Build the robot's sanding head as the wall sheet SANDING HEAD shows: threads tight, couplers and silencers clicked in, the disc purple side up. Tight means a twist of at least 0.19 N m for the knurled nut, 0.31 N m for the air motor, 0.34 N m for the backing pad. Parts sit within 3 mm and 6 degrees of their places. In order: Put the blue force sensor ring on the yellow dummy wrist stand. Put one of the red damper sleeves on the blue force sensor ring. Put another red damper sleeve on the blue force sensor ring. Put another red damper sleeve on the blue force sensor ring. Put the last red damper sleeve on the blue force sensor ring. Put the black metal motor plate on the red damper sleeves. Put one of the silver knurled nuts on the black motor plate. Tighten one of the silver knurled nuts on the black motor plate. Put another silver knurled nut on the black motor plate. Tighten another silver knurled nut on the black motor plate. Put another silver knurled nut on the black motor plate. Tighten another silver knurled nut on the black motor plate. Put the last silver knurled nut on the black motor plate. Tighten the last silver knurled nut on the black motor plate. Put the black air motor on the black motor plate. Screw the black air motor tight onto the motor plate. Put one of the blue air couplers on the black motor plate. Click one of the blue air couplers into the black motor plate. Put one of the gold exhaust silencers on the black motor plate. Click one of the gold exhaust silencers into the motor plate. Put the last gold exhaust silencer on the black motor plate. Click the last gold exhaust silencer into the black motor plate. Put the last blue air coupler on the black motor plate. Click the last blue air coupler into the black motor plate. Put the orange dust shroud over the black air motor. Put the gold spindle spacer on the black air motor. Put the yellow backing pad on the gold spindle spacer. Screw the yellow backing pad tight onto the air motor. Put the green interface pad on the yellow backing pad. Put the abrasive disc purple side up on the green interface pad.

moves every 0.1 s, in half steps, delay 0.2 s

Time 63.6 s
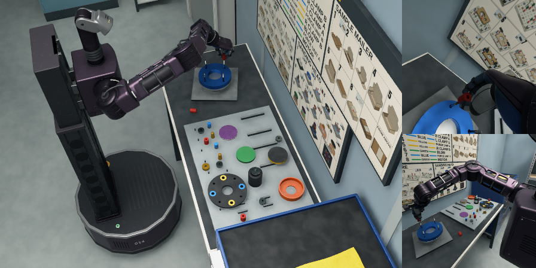C552 R503860639499600502598501519012t513526604i521551605m505549605r491536548l481535544e469796569

R496506500
R496508500
R498508500
R498508500
R498508502
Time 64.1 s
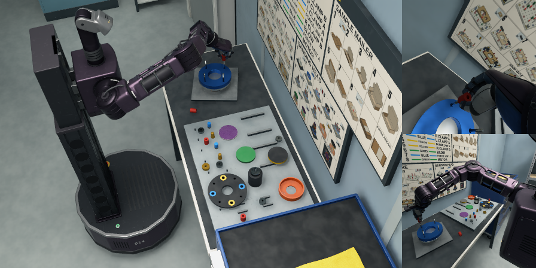C552 R503862638499600502598500519012t513526604i521551605m505549605r491536548l481535544e469796569

R498506502
R498504500
hold
R498500500
hold
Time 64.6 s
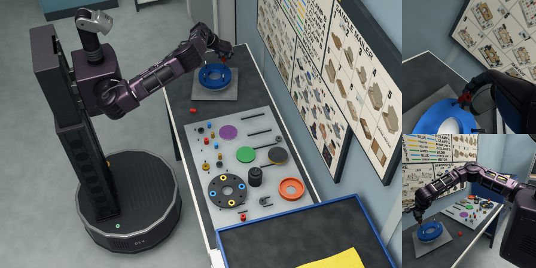C552 R503864638499600502598500519012t513526604i521551605m505549605r491536548l481535544e470797569

hold
R496502502
R496504500
R498510500
R498514500
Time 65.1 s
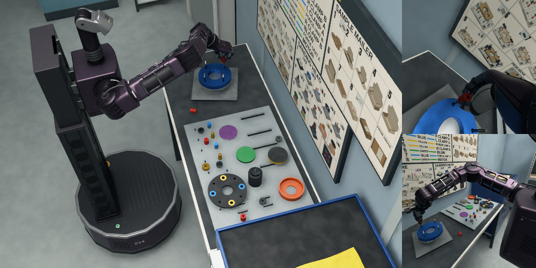C552 R503864639499600502598500519012t513526604i521551605m505549605r491536548l481535544e470798569

R498520502t500508498
R498522502e508520501
R498522502e510526497
R498524500e508526497
R498522500
